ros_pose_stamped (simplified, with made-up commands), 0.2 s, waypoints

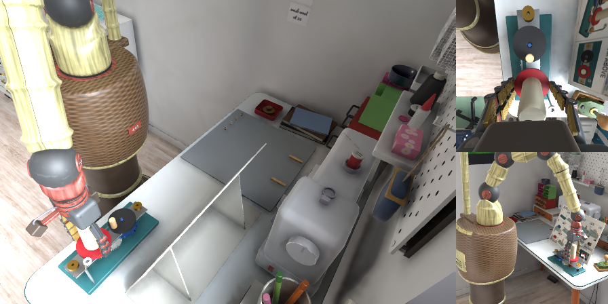R 404 -383 843, 0 -1 -100, 100 -6 0, 80. Base. Camera 821 -559 1542, -29 64 -71, 87 49 8
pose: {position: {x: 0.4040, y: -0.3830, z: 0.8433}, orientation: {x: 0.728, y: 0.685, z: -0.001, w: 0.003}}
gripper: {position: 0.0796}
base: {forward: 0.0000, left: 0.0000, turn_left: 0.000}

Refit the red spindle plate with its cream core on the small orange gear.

pose: {position: {x: 0.4037, y: -0.3827, z: 0.8425}, orientation: {x: 0.729, y: 0.685, z: 0.000, w: 0.003}}
gripper: {position: 0.0696}
